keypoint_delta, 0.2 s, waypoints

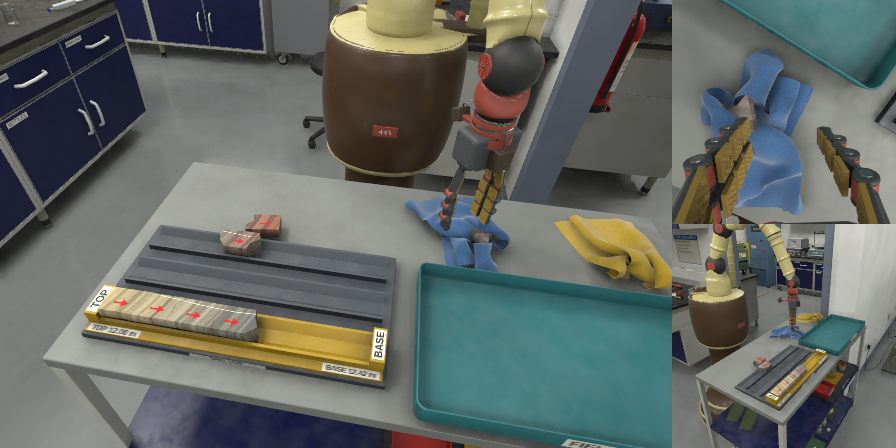R 251 492 579, 0 100 1, -92 1 -39, 66. Base. Camera 583, 2 67 74, 100 -3 0

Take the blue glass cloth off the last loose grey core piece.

R503522492494500507502499491 B500500500
